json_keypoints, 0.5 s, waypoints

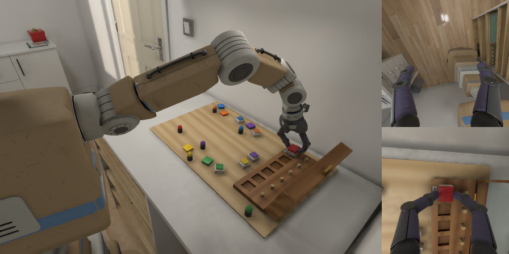R -38 -840 56, -5 -29 -95, -97 -22 12, 26, tips 0 -21 146, 0 22 146. L 453 279 249, 0 0 -100, 0 -100 0, 126, tips 0 75 146, 0 -74 147. Base. Camera -452 -269 577, 75 -32 -58, -40 -92 -1
{"right": {"points": [-31.0, -805.3, 170.3, -15.2, -835.3, 52.8, -60.0, -845.6, 58.6], "thumb": [0.0, -20.9, 145.5], "index": [0.0, 22.1, 146.5]}, "left": {"points": [453.7, 278.5, 369.5, 453.3, 205.7, 249.3, 453.4, 351.8, 249.6], "thumb": [0.0, 74.6, 146.0], "index": [0.0, -74.0, 146.6]}, "base": [0.0, 0.0, 0.000]}

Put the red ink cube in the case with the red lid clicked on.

{"right": {"points": [-39.6, -819.6, 165.5, -23.4, -838.8, 47.2, -53.3, -845.9, 48.2], "thumb": [0.0, -10.1, 141.9], "index": [0.0, 6.0, 141.4]}, "left": {"points": [453.4, 279.0, 369.7, 453.1, 206.1, 249.6, 453.1, 352.2, 249.8]}, "base": [0.1, -0.2, 0.001]}
